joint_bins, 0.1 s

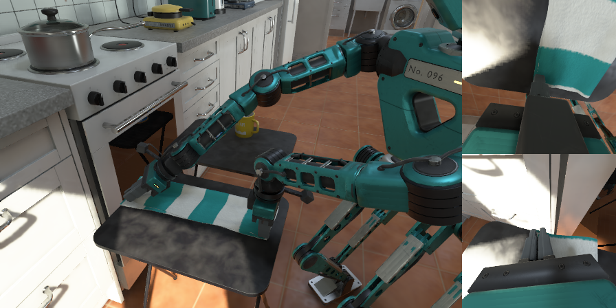R joints 72 22 -115 32 40 -23 -96, 733 -354 605, 76 -25 -60, -32 -95 0, 7. L joints 75 -4 -103 64 81 -73 27, 448 -76 597, 0 -1 -100, -70 -71 0, 0. Torso joints 9. Camera 756 357 1160, -37 -76 -53, -90 43 1

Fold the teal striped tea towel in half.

127 125 128 122 134 130 122 21 128 128 128 128 128 128 128 0 128
